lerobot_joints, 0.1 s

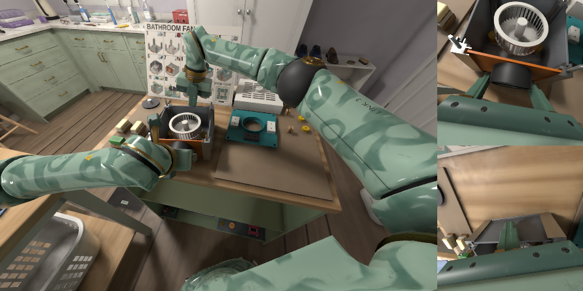R joints 103 10 -86 50 -115 101 29, 656 -61 927, 3 21 -98, -34 -92 -21, 0. L joints 87 24 -85 130 76 -113 117, 464 14 906, 59 -22 -78, -35 -94 0, 77. Torso joints 234. Base. Head -17 50. Camera 185 -22 1263, 61 -19 -77, -29 -96 0
{"right_j1.pos": 103.1, "right_j2.pos": 9.9, "right_j3.pos": -86.5, "right_j4.pos": 49.7, "right_j5.pos": -115.1, "right_j6.pos": 101.2, "right_j7.pos": 28.5, "right_grip.pos": 0, "left_j1.pos": 86.9, "left_j2.pos": 24.2, "left_j3.pos": -84.9, "left_j4.pos": 129.8, "left_j5.pos": 76.4, "left_j6.pos": -112.9, "left_j7.pos": 116.9, "left_grip.pos": 70, "t1.pos": 233.9, "forward.pos": 0.0, "left.pos": 0.0, "turn_left.pos": 0.0, "pan.pos": -16.9, "tilt.pos": 50.1}

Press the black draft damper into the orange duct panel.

{"right_j1.pos": 103.1, "right_j2.pos": 8.8, "right_j3.pos": -86.6, "right_j4.pos": 47.4, "right_j5.pos": -114.0, "right_j6.pos": 102.3, "right_j7.pos": 26.5, "right_grip.pos": 0, "left_j1.pos": 86.3, "left_j2.pos": 24.4, "left_j3.pos": -84.8, "left_j4.pos": 129.6, "left_j5.pos": 74.7, "left_j6.pos": -112.0, "left_j7.pos": 115.6, "left_grip.pos": 62, "t1.pos": 233.8, "forward.pos": -0.1, "left.pos": 0.0, "turn_left.pos": 0.0, "pan.pos": -16.9, "tilt.pos": 50.1}
